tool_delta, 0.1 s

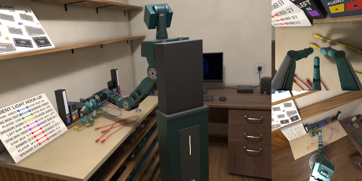R -405 553 1465, -46 80 -39, 60 60 52, 23, tips 0 -20 153, 17 10 153, -17 10 152. Base. Camera 1426, -2 25 97, 100 9 0

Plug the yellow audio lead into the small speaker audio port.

R500498507500500500501i500500500m499500501 B500500500
